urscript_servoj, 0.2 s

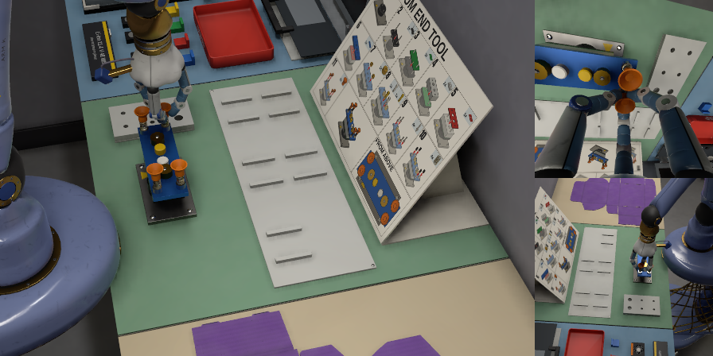R joints -32 8 2 126 3 41 -34, 355 207 118, 4 7 -100, 42 90 9, 9, tips 0 -11 146, 11 7 146, -12 7 146. Torso joints 539. Base. Camera 162 -987 1092, 22 69 -69, 95 -31 0
servoj([-0.5507, 0.1394, 0.0354, 2.2021, 0.0517, 0.7243, -0.5908])
rq_move(238)
set_thumb([0.000, -0.011, 0.146])
set_index([0.011, 0.007, 0.146])
set_middle([-0.012, 0.007, 0.146])
set_torso([0.539])
set_base([0.000, 0.000, 0.0000])

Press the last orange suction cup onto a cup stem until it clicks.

servoj([-0.5496, 0.1419, 0.0352, 2.2031, 0.0518, 0.7221, -0.5923])
rq_move(255)
set_thumb([0.000, -0.003, 0.142])
set_index([0.002, 0.001, 0.140])
set_middle([0.000, 0.000, 0.140])
